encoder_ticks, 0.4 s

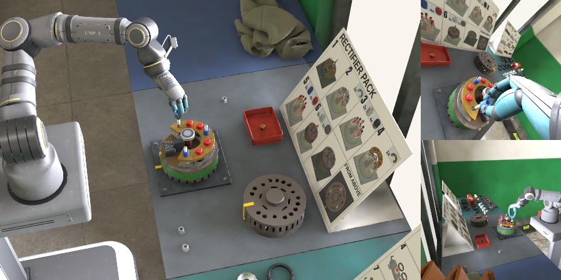R joints 88 -70 74 113 41 68 44, 431 49 153, 0 0 -100, 41 -91 0, 7, tips 13 30 103, 20 50 105, 5 49 105. Torso joints 494. Base. Camera 315 -1001 1279, 12 64 -76, 98 -21 -2
3051,1250,2890,3335,2511,2824,2546,7,13,30,103,20,50,105,5,49,105,494,0,0,2048

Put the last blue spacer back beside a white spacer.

3047,1280,2912,3343,2486,2793,2565,0,13,40,100,19,45,103,5,43,102,494,0,0,2048
